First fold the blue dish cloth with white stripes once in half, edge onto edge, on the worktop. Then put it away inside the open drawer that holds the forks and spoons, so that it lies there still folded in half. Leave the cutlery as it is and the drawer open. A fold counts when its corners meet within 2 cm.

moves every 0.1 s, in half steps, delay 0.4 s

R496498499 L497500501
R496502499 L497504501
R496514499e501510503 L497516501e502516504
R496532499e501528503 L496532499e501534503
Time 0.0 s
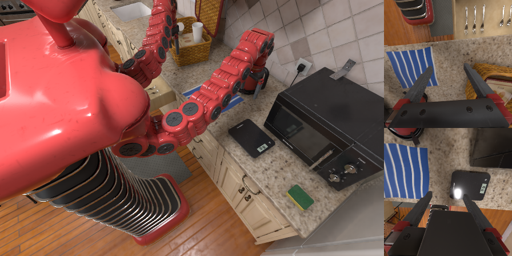C554 R568658421500600500554500416080e535595384 L469651511500600500446500584080e463589463

R496550499e501546503 L497550501e502552504
R497562501e501558503 L497562501e501562503
R497572501e501566503 L497572501e501566503
R496568499e501564503 L496568499e501564503
R496562499e501558503 L496564499e501560503
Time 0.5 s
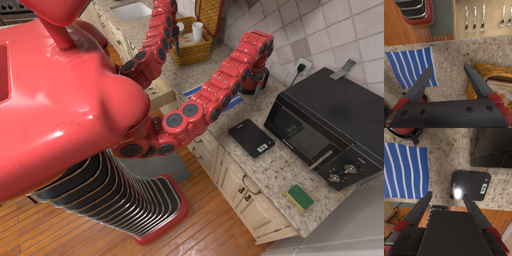C554 R568661421500600500554500416080e535597384 L469653511500600500446500584080e463591463

R496556499e501554503 L497558501e501558503
R496552499e501550503 L497554501e502556504
R496542499e499540504 L497544501e502550504
R496526499 Le503534502
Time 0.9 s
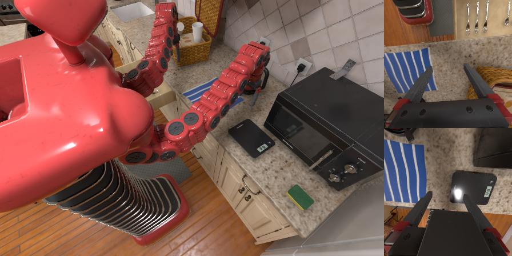C554 R568673421500600500554500416080e536609384 L469665511500600500446500584080e463602463

Re499506504 Le502514504
hold
L496502499
hold
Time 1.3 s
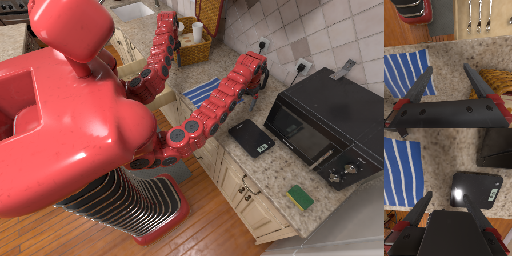C554 R568681421500600500554500416080e535618384 L469673511500600500446500584080e463612463

hold
hold
R494500506501494498500 L501502498500506500500
R492500509501488498500e497482505 L507504497499512497500
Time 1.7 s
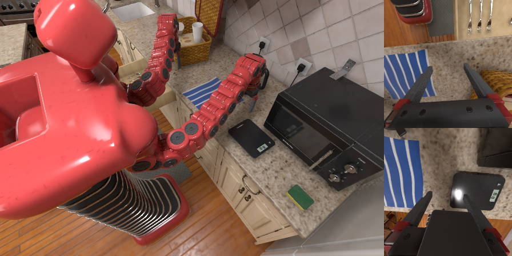C554 R568683421500600500554500416080e535620384 L469676511500600500446500584080e464614463

R487502513503482499500e498484503 L515506495499520497500
R486502515503478499496e497486501 L522506495499524497496e510506499
R484504518503472499500e495500508 L525506495499526497500
R484504518503470499494e495504511 L526508493499530497495
R482504520503468499500e493506510 L529510495499532497500e515512503
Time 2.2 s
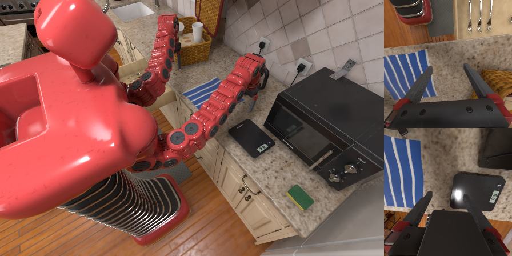C554 R568684422500600501557501418080e535620384 L470676511500600500448500585080e464614463

R480504520504466498497e495506508 L532510495499536497497e514514500
R479506522506462499500 L534514491499538497500
R478504526506460499500 L537514491499540497500
R477504528506458499500 L540514490501540496500
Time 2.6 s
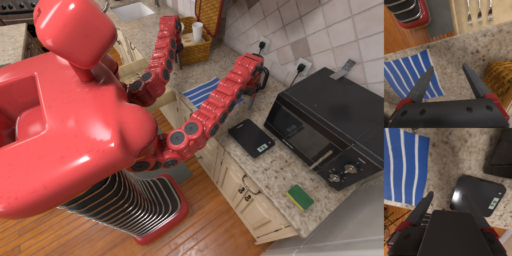C554 R566684424500600502568502427074e534619385 L474677510501600500461501592074e465614462

R474506529506458499495 L539514487501542496495
R474506529506456499500 L538514486498544496500
R477504528506456499500 L538514486498544496500
R479504529507454497500 L541512489501544496500
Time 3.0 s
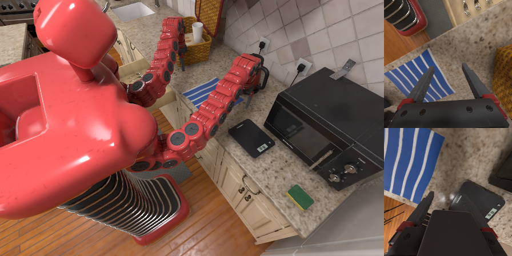C554 R563685428500600505582503443071e533620386 L481679509502600499482501598071e468616462

R478506531507454497495 L542512491501544496495
R474506529507454497500 L543512490501546496500e520508506
R474506529506456499500e493504510 L540514490501546496500e519520508
R473506527506456499500 L539514487501546496500e519520508
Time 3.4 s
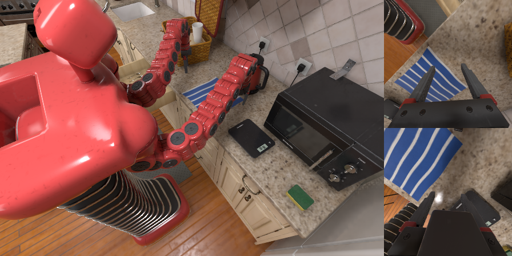C554 R560686432499600507593504463066e532621388 L487682507504600498505502600066e471616461

R474506529506456499495 L539514487499544494495e520514506
R474504526504458498500 L539514487499542494500
R475502524504458498500 L537514491501540496500
R476504522504460498500 L535516490499540497500
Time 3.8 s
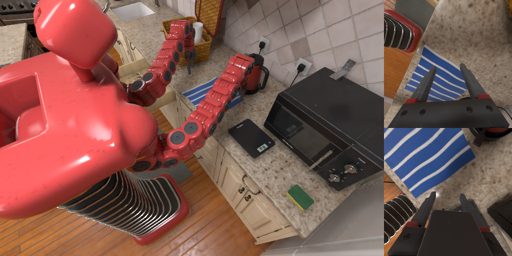C554 R556688438497599511600503493061e530622390 L495684505505600496534502594061e474618461

R477504521506462499496 L534512489499538497496
R480504520506466499500 L531508489498536496500
R480504520504468498500 L527506491501532496500
R479504517503470499500 L523504494501530496500
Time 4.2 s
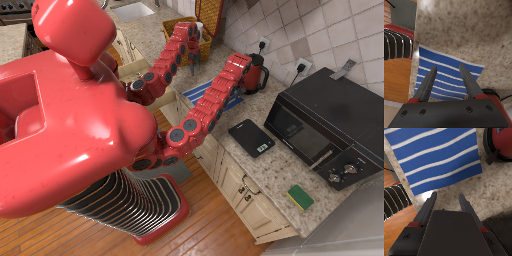C554 R552689443495599512598503518056e529622392 L503687503506600494557501582056e477620462

R480504516503472499500 L519506493499526497500
R485502512503476499500 L516506494499524497500
R487502508504480498503 L513508494499520497503
R490500505 L509504497
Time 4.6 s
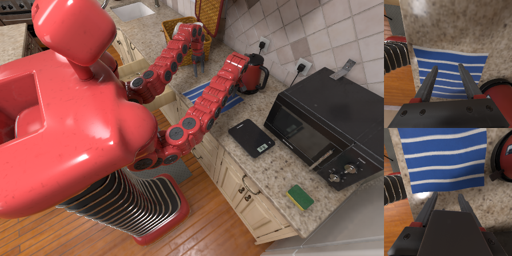C554 R549690446493599514592501539052e527623395 L509689501506600492573501568052e479619463

hold
R494500501500498500495 L498498499501502498495
R496500499
L496498499500500500500
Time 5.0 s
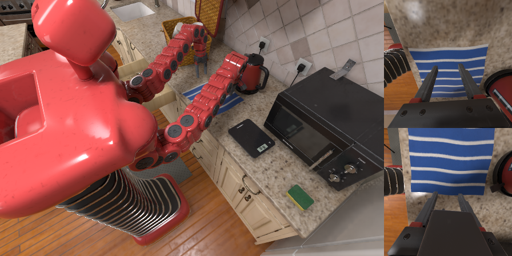C554 R547691449491599514585500552052e526623397 L512690500506599491583500556052e481618464

hold
hold
hold
hold
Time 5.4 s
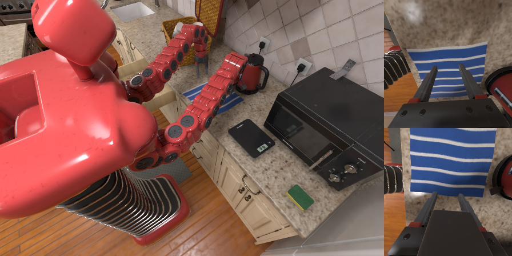C554 R547691449491599514584500555049e526623397 L513691500506599491584499554053e481618464

hold
hold
R492496497 L494496498
hold
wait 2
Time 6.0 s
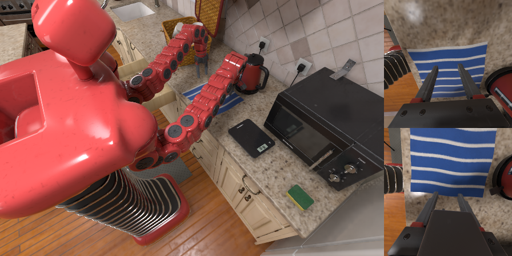C554 R547691449491599514584500555049e526623397 L513691500506599491584500554050e481618465

hold
R497510498 L496508499
R496522499 L496518499
R497532501 L494530501
R497540501 L496540502
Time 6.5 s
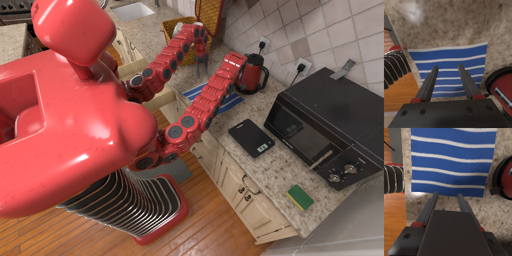C554 R546690449491599514584500555049e526623397 L513690500506599491584500554050e481618464

R497544501 L496548502
R496548499500500500500 L496552499
R497552498 L494552498
R498552496 L494552498
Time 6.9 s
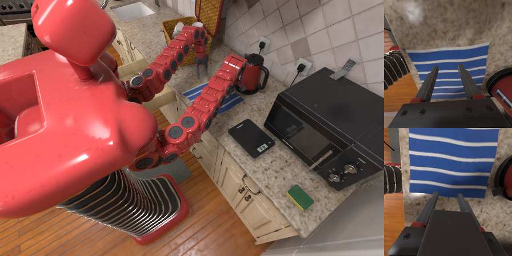C554 R546693449491599514584500555049e526625397 L513693500506599491584500554050e481620465

R499548497 L496548499
R499544497 L496544502
R499538497 L496536502
R498532496500500500500 L494530501
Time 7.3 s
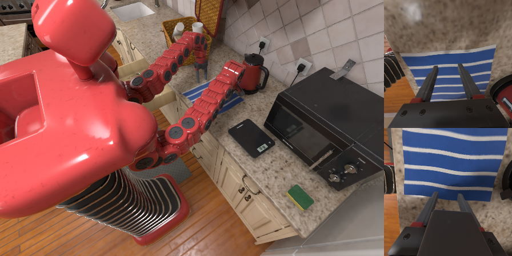C554 R546703449490599514584500555049e526630398 L513703500506599491584500554050e481624465

L496518499
R497508498
hold
hold
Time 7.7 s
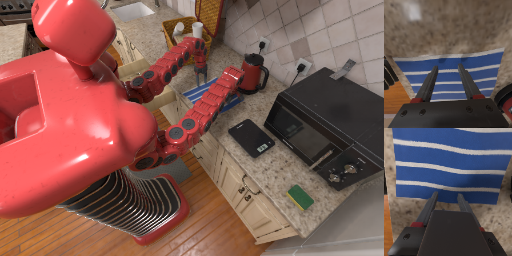C554 R547711449490599514584500555049e526635398 L512710500506599491584500554050e481629466

hold
R496500499 L496500499
R496502499 L496502499
R494504498 L497504498
R494506498 L497506498
R496506499 L497506498
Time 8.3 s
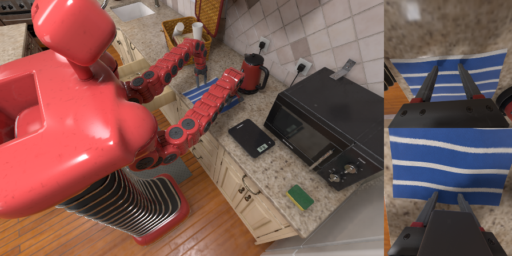C554 R547713449490598514584500555049e526637398 L512712500506599491584500554050e481631466

R496506499 L496506499
R496504499 L496506499
R494504498 L496506499
R494504498 L497506498
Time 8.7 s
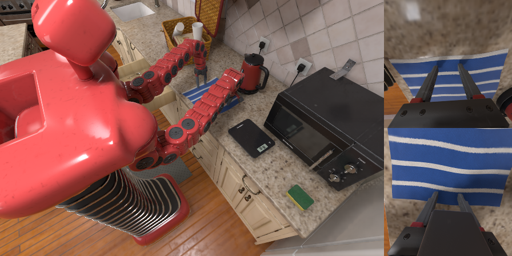C554 R547713449490598514584500555049e526637398 L512713500506599491584500554050e481631466

R496506499 L497506498
R496506499 L497506498
L498506499
L497506501
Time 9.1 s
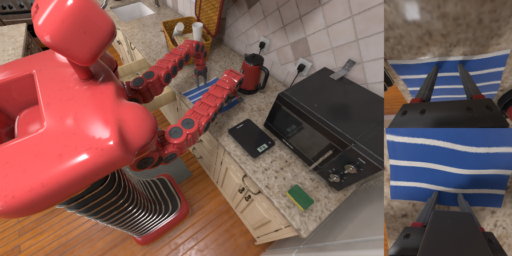C554 R547715449490598514584500555049e526638398 L512714500506599491584500554050e481632466

L498508499
R496504499
hold
hold
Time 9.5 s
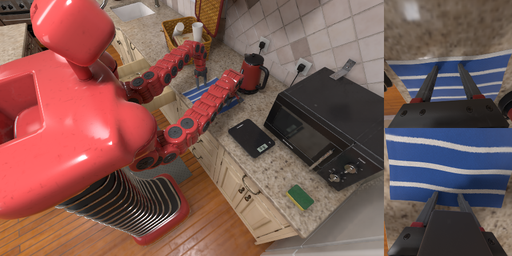C554 R547715449491598515584500554049e526638399 L512715500506599491584500554050e481633466

R496504499500500500493 L497506501498500499492
hold
hold
R496506499 L497504501
R496504499500500500496 L497504501500500500496
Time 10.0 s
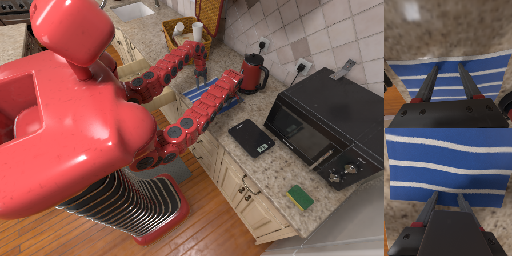C554 R547715449491598515584500554049e526638399 L512715500506599492584500554050e481633466

hold
hold
hold
R496506499500500500494 L497504501500500500495
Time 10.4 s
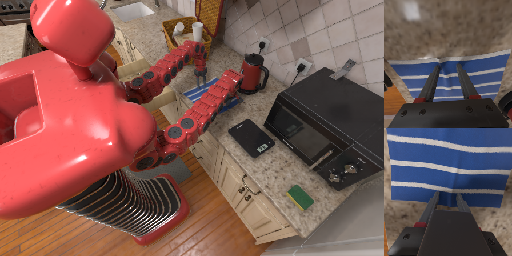C554 R547715449491598515584500554043e526638399 L512715500506599491584500554043e481633467

hold
R497504498
hold
R497504498500500500495 L497504501498500499494
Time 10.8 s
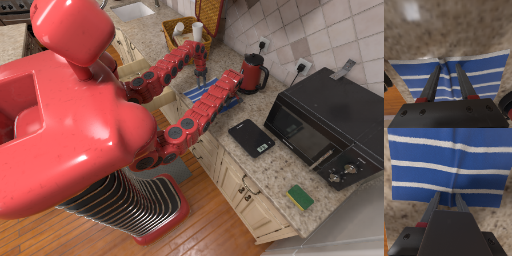C554 R547715450491598515584500554034e526638399 L512715500506599491584500554034e481633466

hold
hold
hold
R496506499500500500495 L496502499500500500495
hold
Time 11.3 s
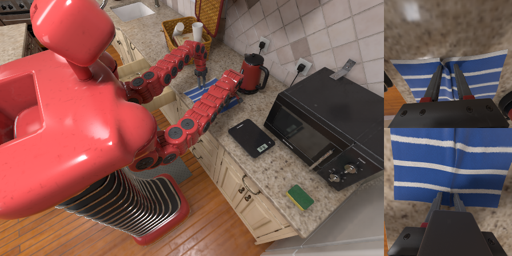C554 R547715449491598515584500554028e526639398 L513715500506599491584500554028e481633466

R496504499 L497504501
hold
R497504498500500500494 L497504501500500500495
hold
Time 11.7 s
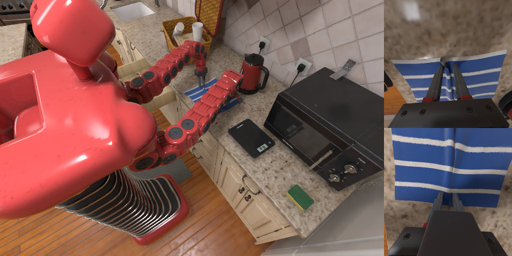C554 R546715449491598515584500554024e526639398 L513715500506599491584500554023e481633466

R498504499
hold
R497504501497500501495 L496504502500500500495
hold
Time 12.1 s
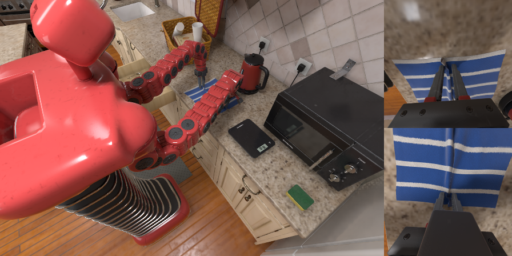C554 R546715449491598515584500554018e526639398 L513715500506599491584500554019e481633466

hold
hold
R497504498500500500496 L497504501498498499496
hold
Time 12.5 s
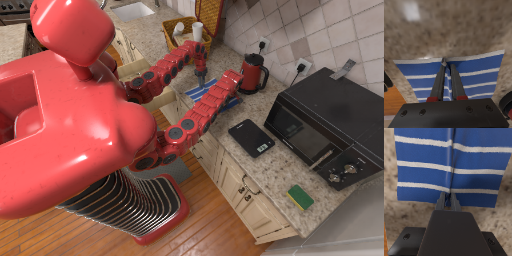C554 R547715449490598515584500554013e526639398 L513715500506599491584500554014e481633466

hold
L494504501500500500500
R494506498500500500497 L494504501500500500496
hold
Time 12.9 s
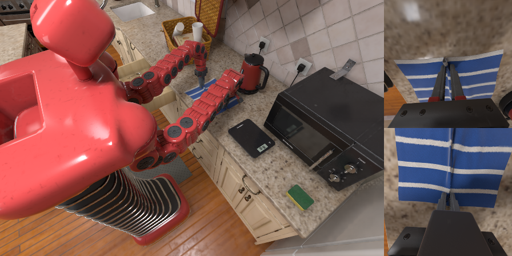C554 R547715450490598514584500554008e526638399 L513715500506599491584500554010e481633466

R494506498500500500504
R497504498
R497504498500500500495
L496504502500500500490
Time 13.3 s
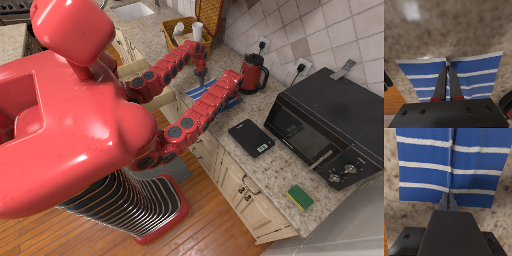C554 R547715450490598515584500554003e526638399 L513715500506599491584500554006e481633466

hold
R495506497
hold
hold
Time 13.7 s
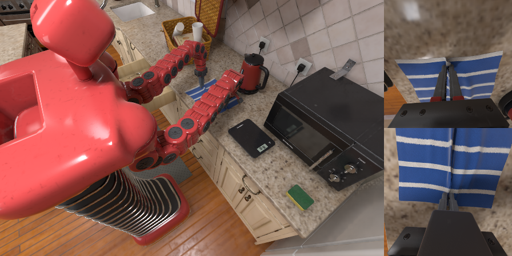C554 R547715450490598515584500554005e526638398 L513715500506599491584500554005e481633466

R497504498497500501500
hold
hold
hold
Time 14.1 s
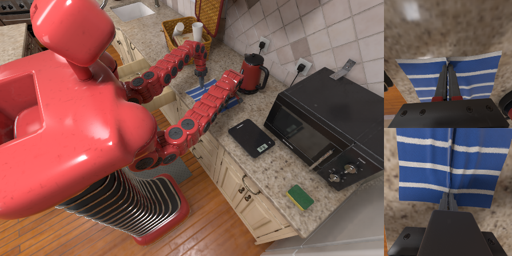C554 R547715450491598516584499554002e526638398 L513715499506599491584500554002e481633467

R495506497
hold
hold
hold
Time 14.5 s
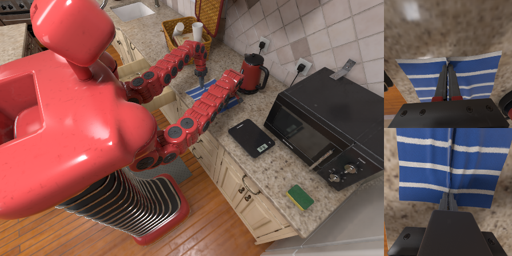C554 R547715450490598515584500554002e526638399 L513715499506599491584500554002e481633467

R497502498 L494502501501498498500
R497498498500500500500 L494498501
R497490498e501500498 L494490501503498499500e501502491
R496484495501500498500e501492491 L497484501503498499500e502506489
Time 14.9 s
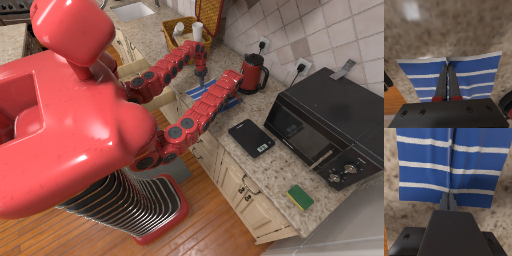C554 R547715450491598515584500554002e526638399 L513715499506599491584500554002e481633467

R496476495502500497500e504488491 L496474502504500498500e499502487
R496474495503500495500e503486488 L497470501e498496489
R497470498e501492491 L499466502503500495500e499498490
R497470501503500495500e500488493 L497468501503500495500e495504490
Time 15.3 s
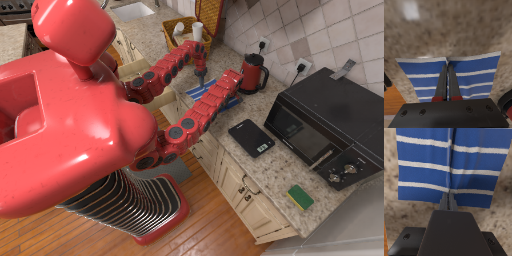C554 R547715450491598515584500554002e526638398 L513715500507599491584499554002e481632466

R499464502 L497462501503500495500
R502462501503500495500 L497460501503500495500
R502458501503500495500 L501456503503500495500
R503456502504500493500 L503458502503500495500
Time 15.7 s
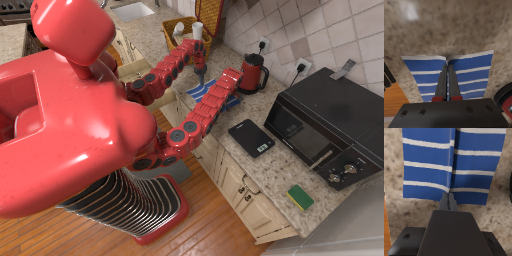C554 R547710449493598516584497554002e526636396 L513710500509599493584496555002e481631463

R504454505504500493500 L502458504503500495500
R507454504504500493500 L504458505503500495500
R507454504503500495500 L506456506503500495500
R506454506502500494500 L507456507503500495500
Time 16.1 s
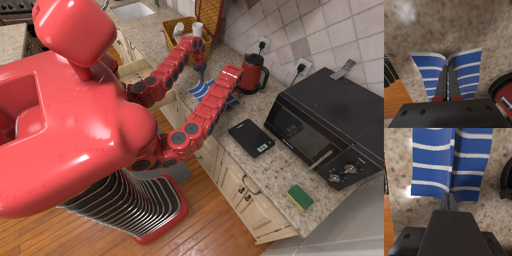C554 R547704450496598518584494554002e526633394 L513703500512599495583492555002e480630460

R507454507502500494500 L507456507504500493500
R511454509503500492500 L507458507504500493500
R509456508504500493500 L507458507503500495500
R508456510 L507460507503500495500
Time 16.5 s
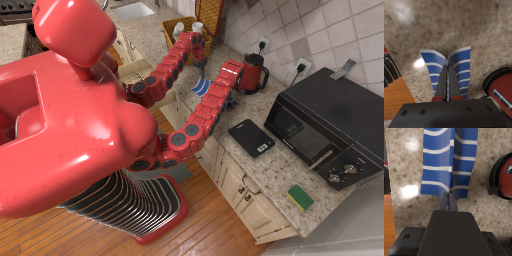C554 R549696451499598521583489554002e526630392 L515696501515599497583489554002e479627459

R506458509503500495500 L506460509503500495500
R508460510503500495500 L509462508503500495500
R506464509503500495500 L511464509503500495500
R506466509503500495500 L511468509503500495500
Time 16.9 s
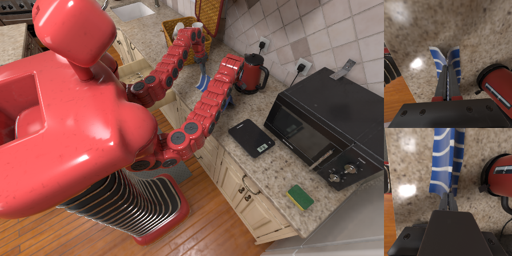C554 R551689452503597522583485554002e525625393 L516689502518598500583485554002e479624459

R506472506 L509474508503500495500
R507476504502500497500 L506478506
R505482503502500497500 L504482505502500497500
R503486502e500504507 L504486505e504492505
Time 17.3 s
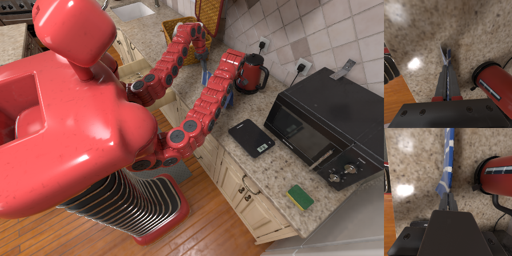C554 R553682453505597524583482554002e525621393 L518682503521598501582482554002e479620460

Re502508508 L501490503e500490507
hold
L497498501
hold
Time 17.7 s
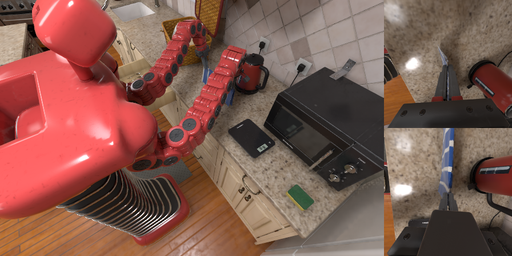C554 R554679454507597525582480553002e525618394 L520679504522597503582480554002e479618460

hold
hold
hold
hold
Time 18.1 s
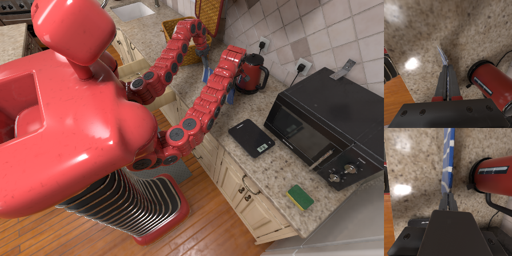C554 R554678455507596526582480553002e525620394 L520678505523597503582479554002e479617460

hold
hold
hold
hold
